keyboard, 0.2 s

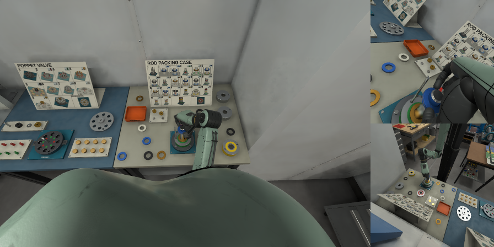R -16 732 417, -14 99 -7, -53 -2 85, 28, tips 22 24 130, 23 88 131, 8 54 76, -13 51 67. Base. Head 34 58. Camera 880, 0 85 53, 100 0 0

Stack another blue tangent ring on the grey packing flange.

> a1 f13 s1 k5 j9 x15
